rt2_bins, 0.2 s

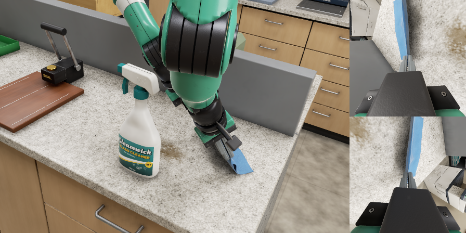R 174 -75 56, 50 15 -85, 86 1 51, 2. L 173 72 56, 55 -14 -83, -83 0 -55, 2. Base. Camera -209 -617 575, 33 77 -55, 94 -34 8

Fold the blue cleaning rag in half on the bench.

0 118 128 114 127 131 127 254 118 128 114 129 130 128 254 128 128 128
